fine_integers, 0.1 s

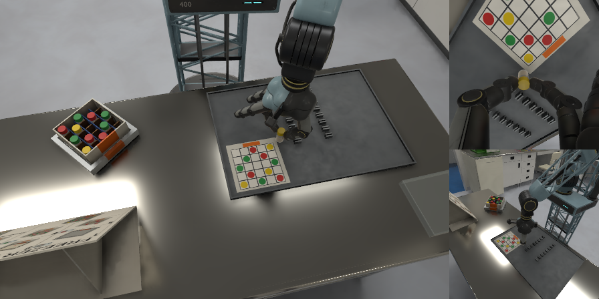R 582 195 932, 0 0 -100, -63 -77 0, 14, tips 0 -21 175, 30 118 163, 0 17 177, -30 120 161. Camera 1022 31 1583, -51 2 -86, 4 100 0
58218,19532,93155,29571,-10551,11,1426,0,-2062,17525,3034,11791,16300,0,1694,17724,-3034,11979,16126

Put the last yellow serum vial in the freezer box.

58096,19202,96352,29576,-10552,18,18,0,-404,16834,3034,11068,16813,0,-881,16503,-3034,11207,16700
